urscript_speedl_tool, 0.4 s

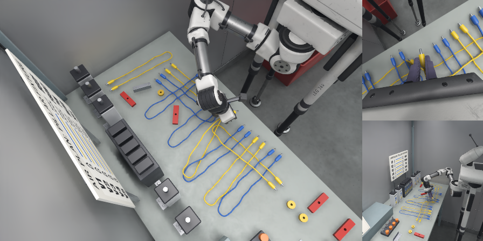R 170 863 396, 46 87 18, 36 0 -93, 13. Base. Camera 1846, -3 92 39, 100 3 0

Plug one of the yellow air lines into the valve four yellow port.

speedl(in_tool([-0.048, 0.028, -0.225, -0.83, -0.01, 1.45]), a=5)
rq_move(255)
set_base([0.000, 0.000, 0.000])
